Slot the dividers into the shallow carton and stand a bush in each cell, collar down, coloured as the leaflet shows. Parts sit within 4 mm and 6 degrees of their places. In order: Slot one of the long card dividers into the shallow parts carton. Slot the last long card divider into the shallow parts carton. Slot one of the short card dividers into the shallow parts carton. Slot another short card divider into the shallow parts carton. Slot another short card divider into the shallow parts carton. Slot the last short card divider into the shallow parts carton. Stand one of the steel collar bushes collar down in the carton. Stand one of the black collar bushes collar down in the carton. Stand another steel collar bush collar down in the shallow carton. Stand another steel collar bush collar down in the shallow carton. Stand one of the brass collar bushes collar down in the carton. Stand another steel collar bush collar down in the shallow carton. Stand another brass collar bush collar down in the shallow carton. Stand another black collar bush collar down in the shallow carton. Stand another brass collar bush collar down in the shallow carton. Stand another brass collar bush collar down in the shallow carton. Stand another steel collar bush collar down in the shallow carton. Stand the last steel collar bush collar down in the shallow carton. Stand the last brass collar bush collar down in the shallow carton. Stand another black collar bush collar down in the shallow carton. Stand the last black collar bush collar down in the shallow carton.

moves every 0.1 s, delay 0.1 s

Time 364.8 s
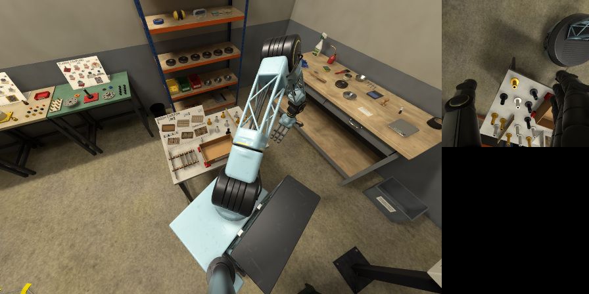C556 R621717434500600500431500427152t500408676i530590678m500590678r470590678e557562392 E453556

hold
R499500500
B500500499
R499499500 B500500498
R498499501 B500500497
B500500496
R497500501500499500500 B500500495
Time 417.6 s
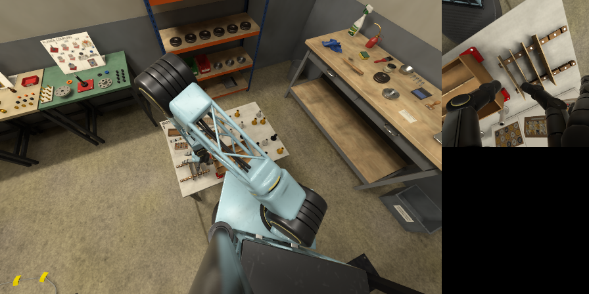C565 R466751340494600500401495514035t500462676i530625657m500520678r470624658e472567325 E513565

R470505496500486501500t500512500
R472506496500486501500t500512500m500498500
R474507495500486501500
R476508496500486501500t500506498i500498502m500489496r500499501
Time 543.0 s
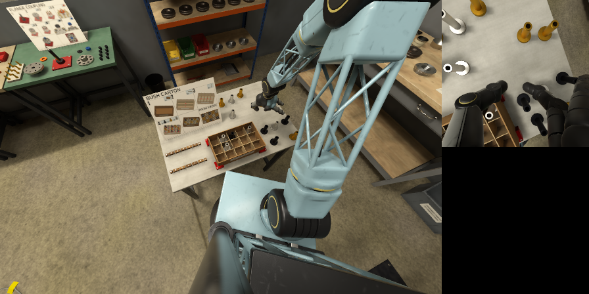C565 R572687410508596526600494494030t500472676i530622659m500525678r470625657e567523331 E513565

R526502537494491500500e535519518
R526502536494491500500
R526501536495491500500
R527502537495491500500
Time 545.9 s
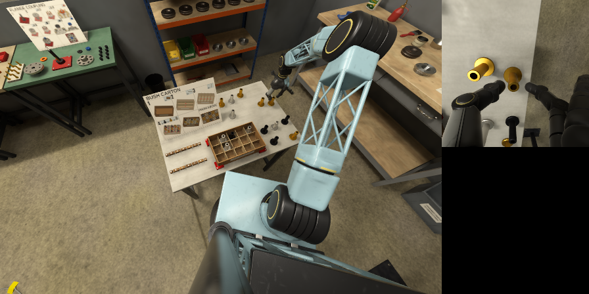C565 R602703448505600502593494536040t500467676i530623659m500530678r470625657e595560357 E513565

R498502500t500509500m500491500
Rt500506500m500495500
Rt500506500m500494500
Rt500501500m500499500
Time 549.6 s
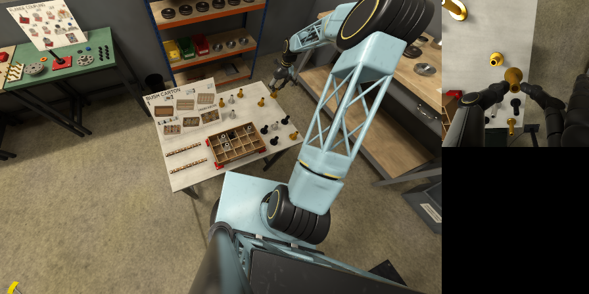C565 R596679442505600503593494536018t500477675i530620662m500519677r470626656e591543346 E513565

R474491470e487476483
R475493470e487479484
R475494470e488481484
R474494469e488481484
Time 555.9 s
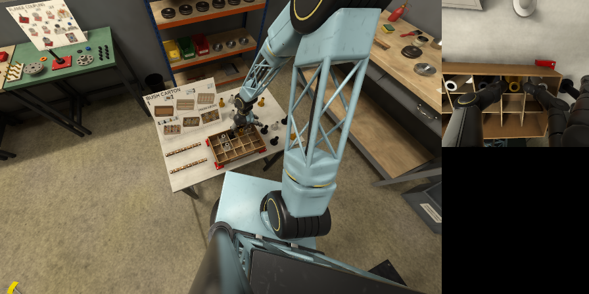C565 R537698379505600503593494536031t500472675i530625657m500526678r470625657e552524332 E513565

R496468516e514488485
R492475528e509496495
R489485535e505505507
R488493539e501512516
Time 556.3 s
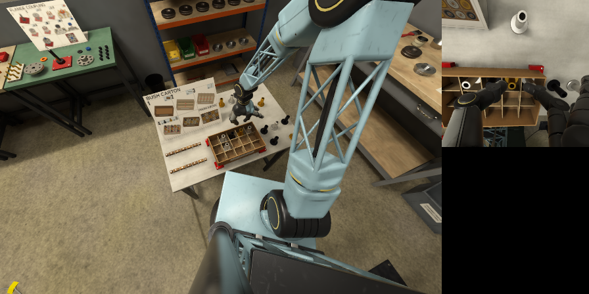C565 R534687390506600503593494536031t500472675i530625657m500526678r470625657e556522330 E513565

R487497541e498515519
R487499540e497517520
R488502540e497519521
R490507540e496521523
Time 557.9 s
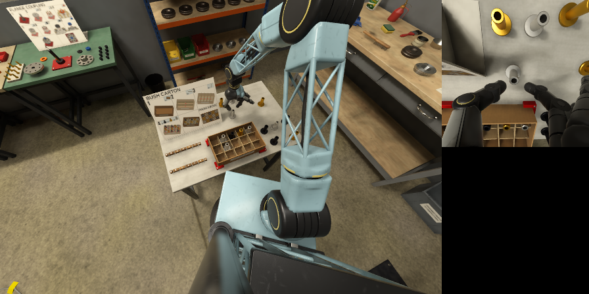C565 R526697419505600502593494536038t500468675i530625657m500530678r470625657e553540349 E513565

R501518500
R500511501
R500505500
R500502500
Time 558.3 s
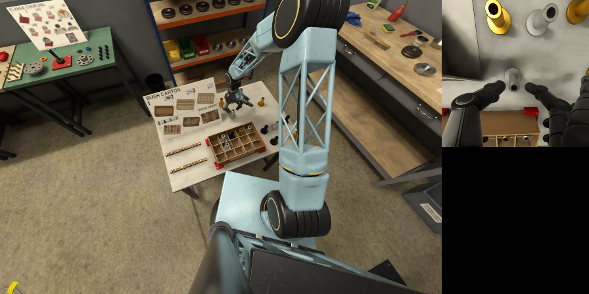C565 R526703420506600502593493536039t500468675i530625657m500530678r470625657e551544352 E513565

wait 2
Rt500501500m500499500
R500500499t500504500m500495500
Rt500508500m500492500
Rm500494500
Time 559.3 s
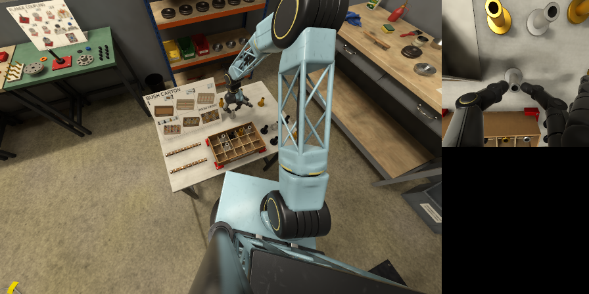C565 R526703419506600502593493536025t500474676i530625657m500522678r470623658e551544352 E513565

Rt500502500m500498500
Rt500509497i500498502m500488495r500498502
Rt500510496i500494505m500485494r500493506
Rt500508497i500490508m500488496r500493506
Rt500509497i500504496m500487496r500504497
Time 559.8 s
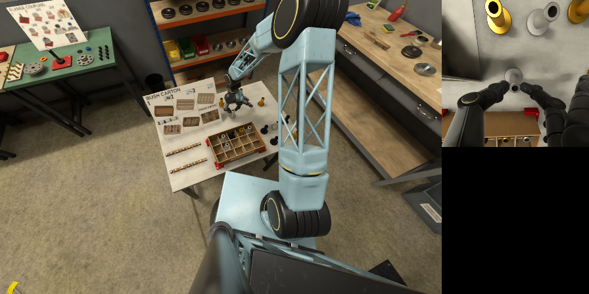C565 R526703419506600502593493536019t500477675i530620661m500519677r470621660e551544352 E513565

Ri500506495
hold
Ri500504496r500502498
Rr500502498
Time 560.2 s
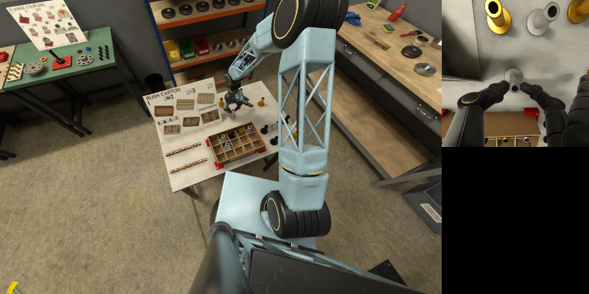C565 R526703419506600502593493536019t500477675i530625657m500519678r470626656e551544352 E513565

Ri500504497
hold
hold
hold
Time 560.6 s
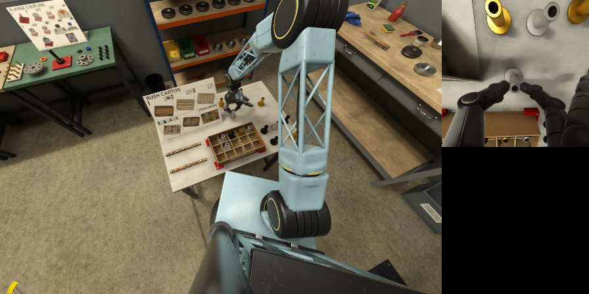C565 R526703419506600502593493536019t500477675i530626656m500519678r470626655e551544352 E513565

hold
R500490500
R500479501
R500469500
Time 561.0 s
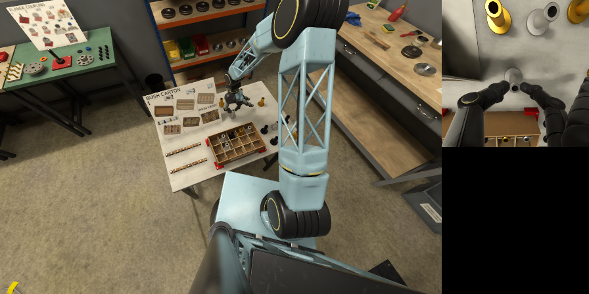C565 R526701419506600502593493536019t500477675i530628654m500519678r470626655e552541350 E513565

R500465499e509481484
R500462498
R502463494
R504471484
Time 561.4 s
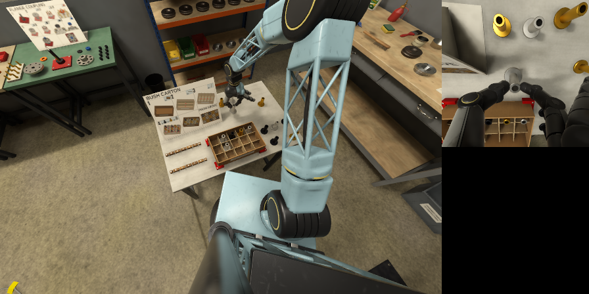C565 R526686419506600503593493536019t500477675i530628654m500519678r470626655e554533342 E513565

R508479473
R510487467
R511492465
R511495465
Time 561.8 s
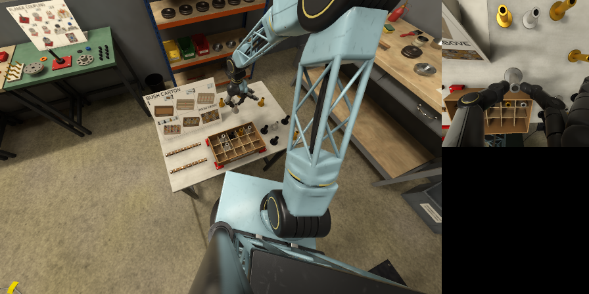C565 R529678407506600503593493536019t500477675i530628654m500519678r470626655e556523332 E513565

R511495466
R511497466e508486481
R511499466
R511500465
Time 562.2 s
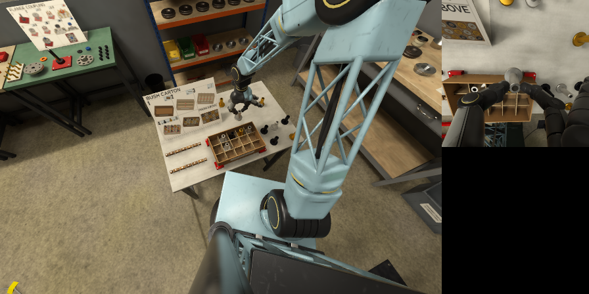C565 R534677393506600503593493536019t500477675i530628654m500519678r470626655e558517323 E513565

R512500464
R512501463
R512502463
R511503463
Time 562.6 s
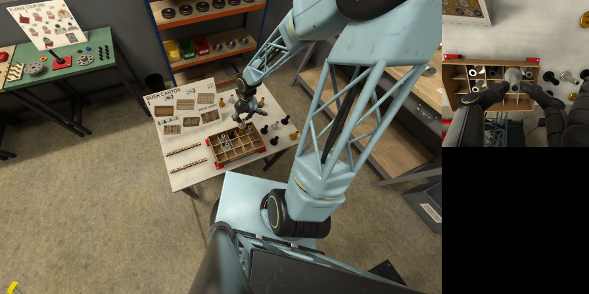C565 R539678377506600503593493536019t500477675i530628654m500519678r470626655e558512314 E513565

R510507466
R507518476
R503527487
R501525495
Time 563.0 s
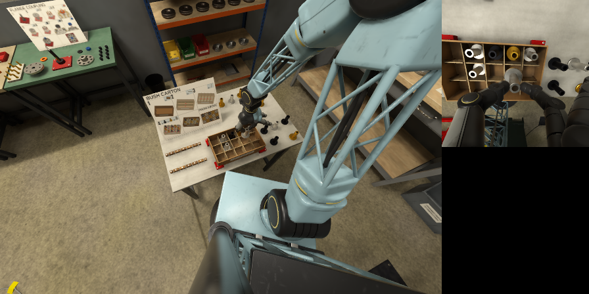C565 R542683365506600503593493536019t500477675i530628654m500519678r470626655e557512315 E513565

R500516499
R501507500
R500502500
R500500500
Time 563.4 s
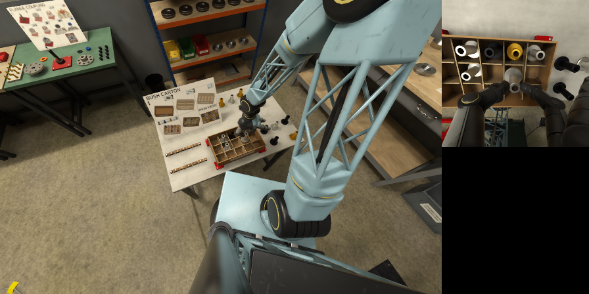C565 R542690364506600502593493536019t500477675i530628654m500519678r470626655e555515319 E513565

hold
hold
hold
hold
R502501501500500501500
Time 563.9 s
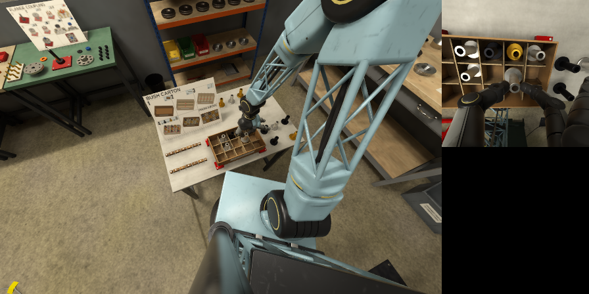C565 R542690364506600502593493536019t500477675i530628654m500519678r470626655e555515319 E513565

R503504501
R503509501
R501513500
R500516499
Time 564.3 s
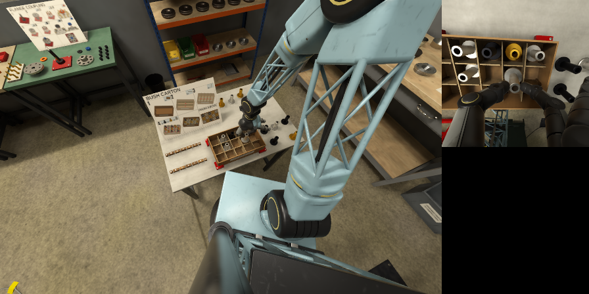C565 R543693365505600502593494536019t500477675i530628654m500519678r470626655e555517323 E513565

R500518499
R500516500
R499512500
R499507499
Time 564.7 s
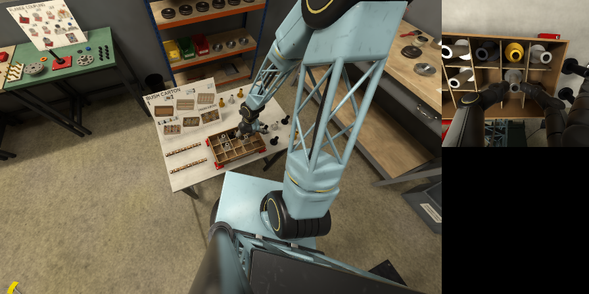C565 R543700364505600502593494536019t500477675i530628654m500519678r470626655e551522329 E513565

R499503499
hold
hold
hold
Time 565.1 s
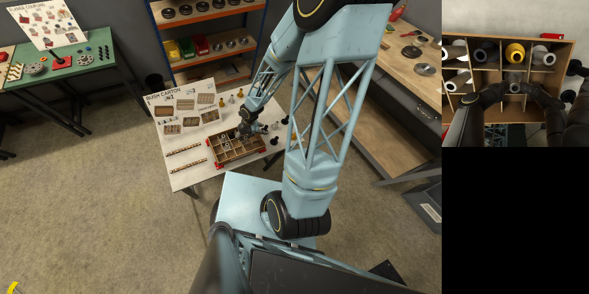C565 R543702364505600502593494536019t500477675i530628654m500519678r470626655e550522330 E513565

R500500500t500504499m500493498r500501499
Rt500499500m500499500r500501500
R501500501m500501500
hold
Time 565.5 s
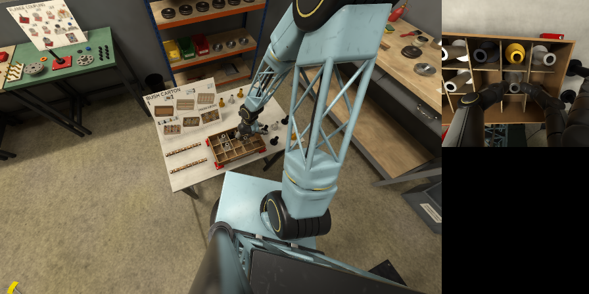C565 R543702364506600502593494536021t500475676i530628654m500520678r470624658e550523330 E513565

Rt500500499m500501500
Rt500499500m500502500
Rt500496500m500505500
Rt500496500m500504500
hold
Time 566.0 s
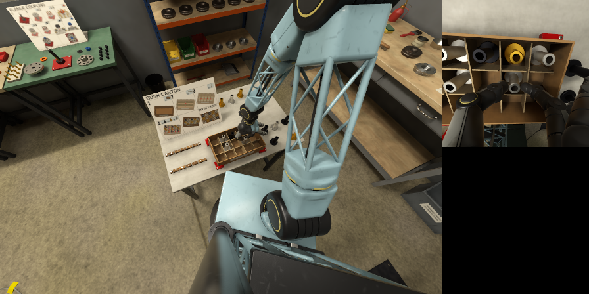C565 R543702365506600502593494536027t500473676i530628654m500523678r470621660e550523330 E513565

Rt500499500i500499501m500502500r500505496
Ri500498502m500502500
Rr500504497
Ri500498502r500501499
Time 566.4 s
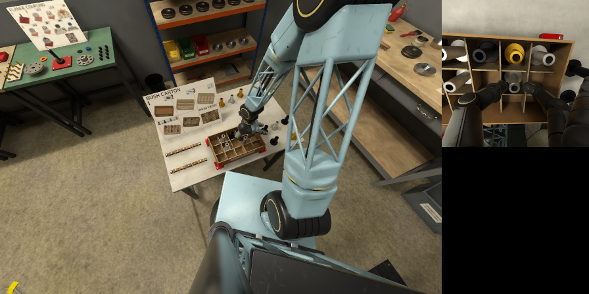C565 R543702364506600502593494536031t500471676i530627655m500526678r470625657e550523330 E513565

hold
hold
hold
hold
hold
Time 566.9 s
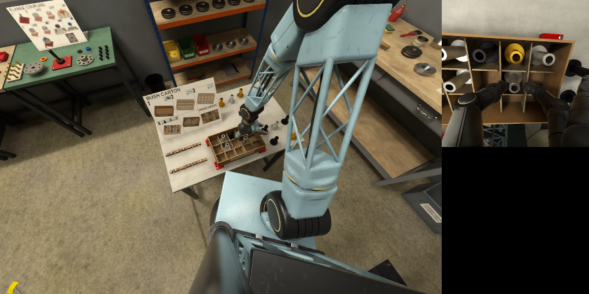C565 R543702364506600502593494536032t500471676i530625657m500526678r470623658e550523330 E513565

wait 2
R499489499e507493491
R500478501e514486482
R505472510500498500500e521485480
R510474520500496500500e526489486
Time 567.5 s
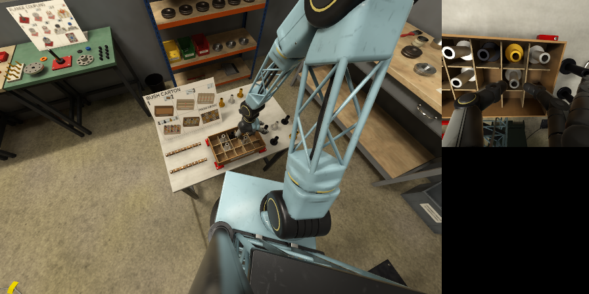C565 R544694366506600503593494537032t500471676i530625657m500526678r470623658e555518325 E513565

R514481530500495500500e527497496
R516489536500495500500
R516495538499495500500
R517496538500495500500
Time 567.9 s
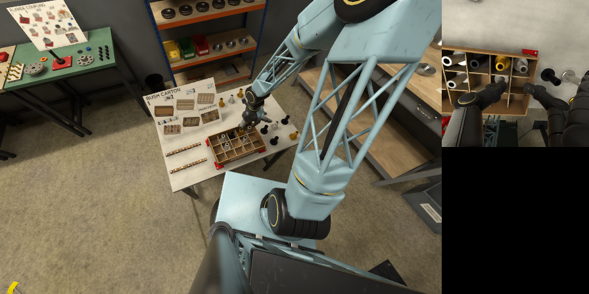C565 R550689380506600502590494544032t500471676i530625657m500526678r470623658e565519325 E513565

R518495537500496500500
R519495538501496500500
R518496538501496500500
R518496538500497500500e519513513
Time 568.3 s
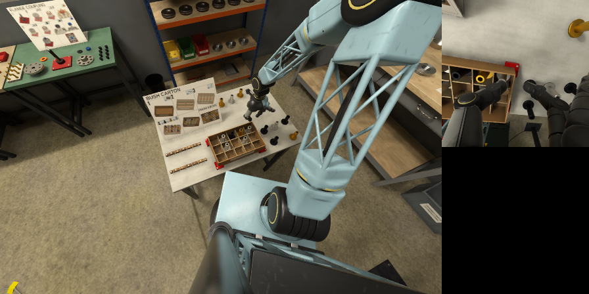C565 R558687396506600503587494550032t500471676i530625657m500526678r470623658e572523330 E513565

R519498538500497500500
R519500538501496500500
R518501538501496500500
R517499539501497500500
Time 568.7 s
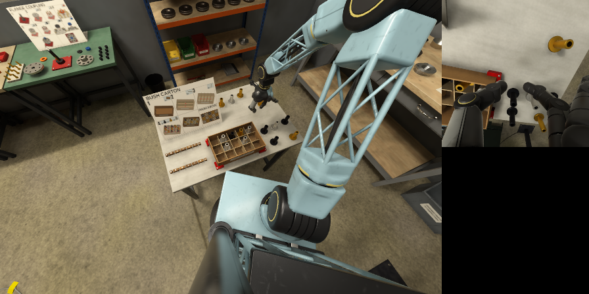C565 R566686413505600503584494554032t500471676i530625657m500526678r470623658e580530337 E513565

R518501540501497500500
R518502540501496500500e516521518
R519504539500496500500e516524519
R519506540500496500500e513526519
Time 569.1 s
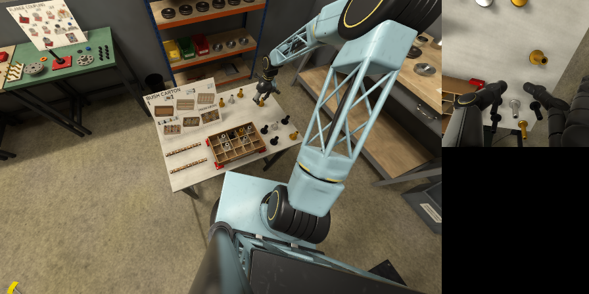C565 R574687430505600503581494559032t500471676i530625657m500526678r470623658e586539345 E513565

R518508539501495500500e512527519
R516508536501494500500e511525517
R511509526501495500500e507520514
R505510515501497499500e503514509
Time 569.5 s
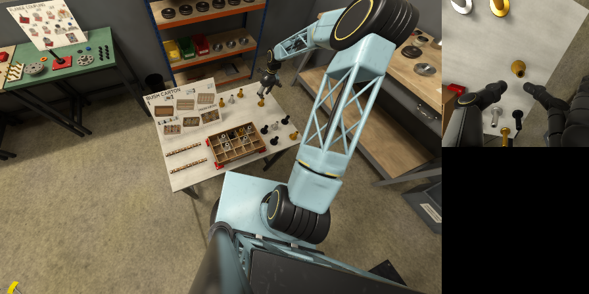C565 R581691445504600503576495565032t500471676i530625657m500526678r470623658e591551352 E513565

R502506507e501507504
R501503503e500502501
R501500501501500500500e499499500
R500500500
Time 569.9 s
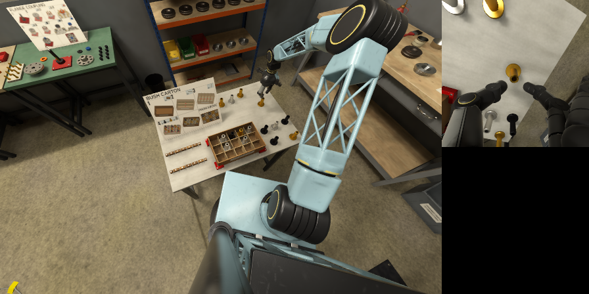C565 R581693447505600504575494566032t500471676i530625657m500526678r470623658e591553354 E513565

hold
hold
R500506500t500498500m500502500
R501512500t500496500m500504500
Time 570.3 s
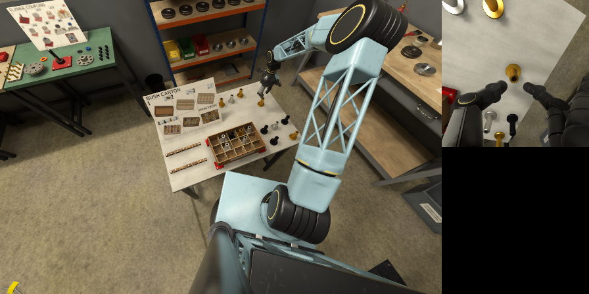C565 R581693447505600504575494566032t500471676i530625657m500527678r470623658e591553354 E513565

R501519500
R500521499
R500518499
R501511500
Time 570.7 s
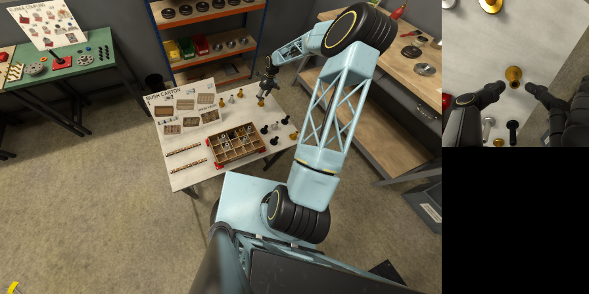C565 R581702447505600504575494566039t500468676i530625657m500530678r470623658e591557357 E513565

R502505500
R501503500
hold
hold
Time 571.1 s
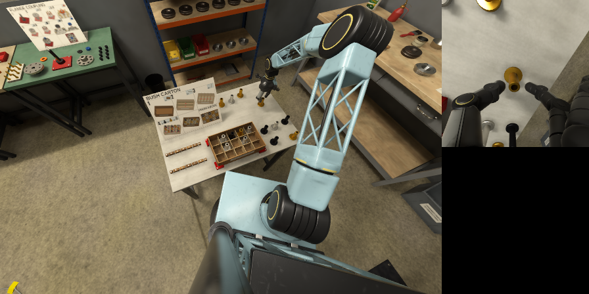C565 R582703447505600504575494566040t500467676i530625657m500530678r470623658e591558357 E513565

hold
Rt500503500m500496500
R499500500t500507500m500493500
Rt500510500m500490500
Rt500505500m500495500
Rt500505500m500495500
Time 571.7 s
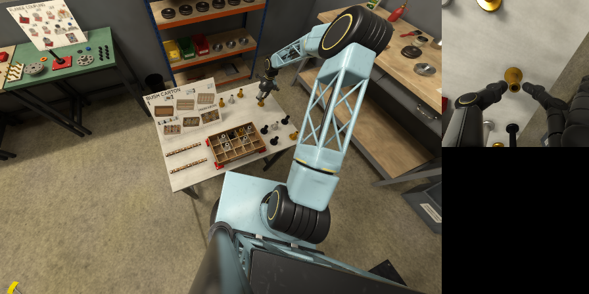C565 R582703447505600504575494566024t500475676i530625657m500522678r470623658e591558357 E513565

Rt500501500m500497499r500501499
Rt500507498i500497503m500489496r500499501
Rt500513495i500493506m500481492r500495504
Rt500514494i500491508m500479491r500492507
Rt500515495i500492507m500479492r500491507
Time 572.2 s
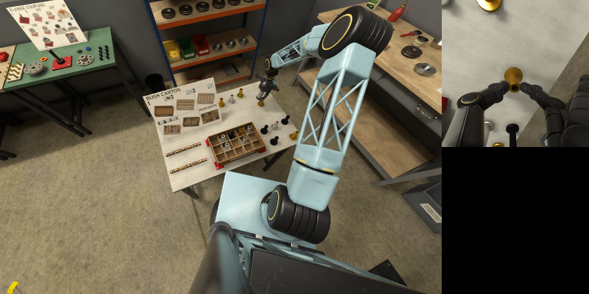C565 R582704447505600504575494566018t500477675i530620662m500518677r470619662e591558357 E513565

Ri500492506r500492506
Ri500492506m500479491r500492506
Rt500514495i500494504r500492505
Rt500513495m500481492
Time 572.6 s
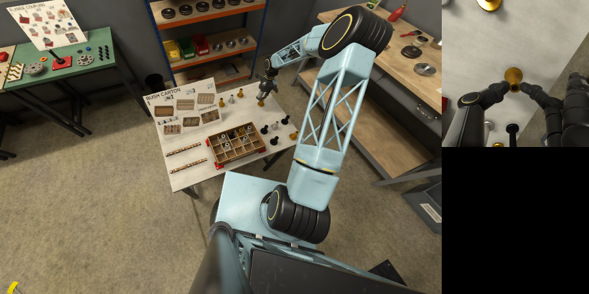C565 R582703447505600504575494566018t500477675i530609670m500518677r470609669e591558357 E513565

Rt500512496i500499500m500482493r500498501
Rm500483493r500496502
Rt500511496r500495503
Rm500484494
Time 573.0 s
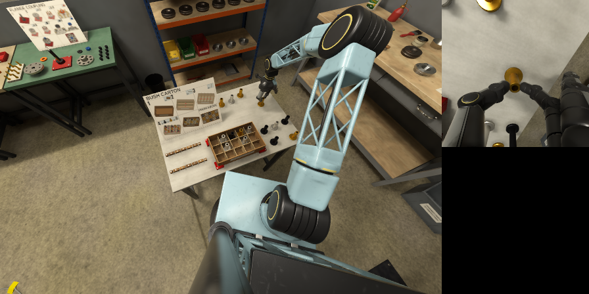C565 R582703447505600504575494566018t500477675i530602674m500518677r470604672e591558357 E513565

Rr500496502
Ri500505497r500510494
Rr500511493
Rr500511493
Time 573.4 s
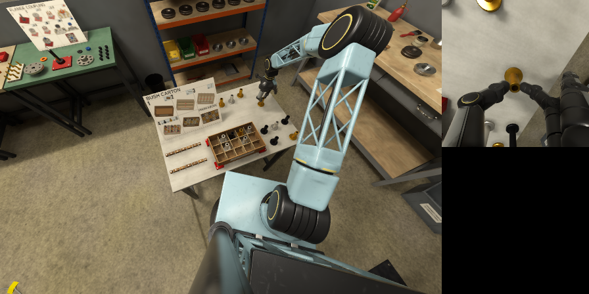C565 R582703447505600504575494566018t500477675i530603673m500518677r470608670e591558357 E513565

Ri500504497r500509493
Ri500504497r500510492
Ri500504497r500510492
Ri500505497r500510492
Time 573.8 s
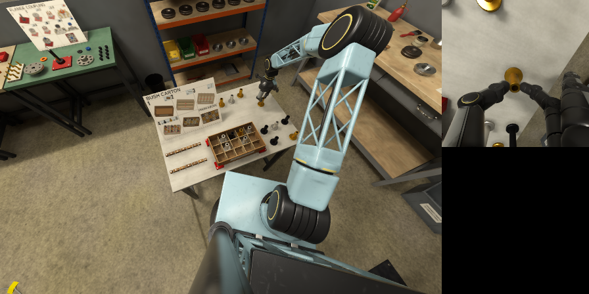C565 R582703447505600504575494566018t500477675i530603673m500518677r470619661e591558357 E513565

hold
hold
hold
R500489500
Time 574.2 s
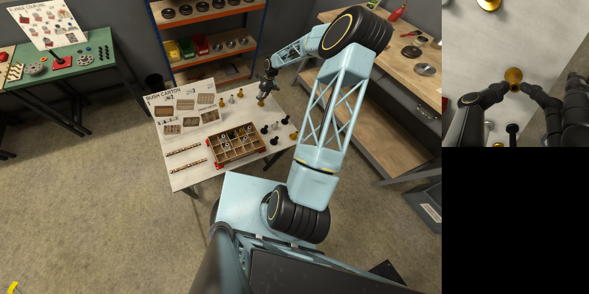C565 R582703447505600504575494566018t500477675i530608670m500518677r470626656e591558357 E513565

R501478500
R500467500
R499461499500500501500e503481486
R497461498e503481485
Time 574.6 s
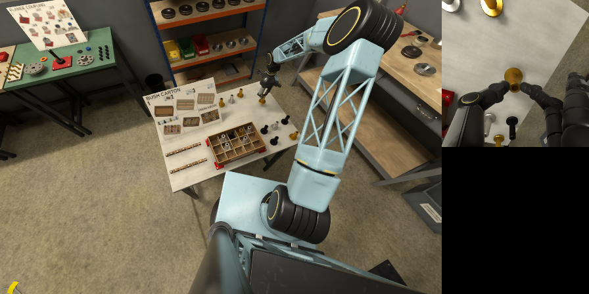C565 R581691447504600504575494566018t500477675i530608670m500519677r470626656e591551353 E513565

R495466493e500480485
R488476482
R483484472
R481490467
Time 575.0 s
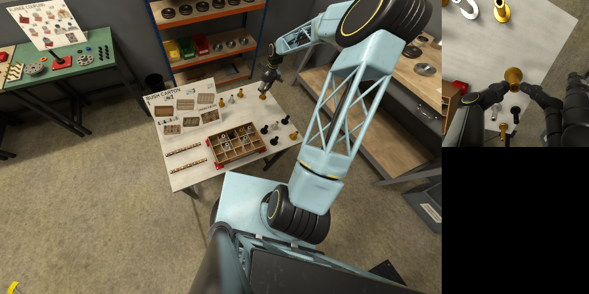C565 R577681440504600505575494566018t500477675i530608670m500519677r470626656e589541345 E513565

R481492467
R481494468
R481494468
R481496467e492484485
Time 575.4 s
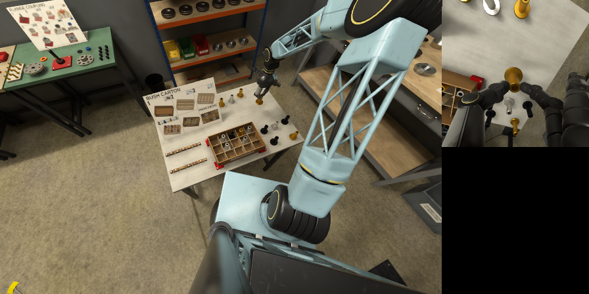C565 R569678426504600505575494566018t500477675i530608670m500519677r470626656e584532338 E513565

R481498467e492485486
R481499467e491485486
R481498467e489485485
R481497467e489486485
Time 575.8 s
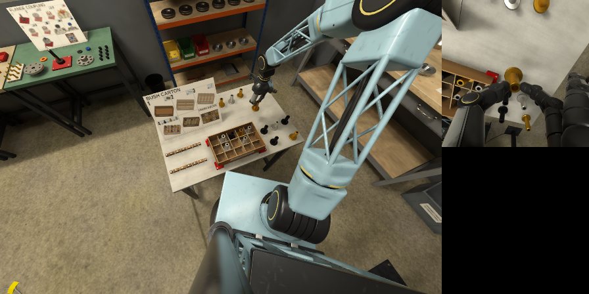C565 R560678412504600505575494566018t500477675i530608670m500519677r470626656e580525331 E513565

R480497467e488487485
R481497468e488487485
R482498467e489488485
R481499467e488489486
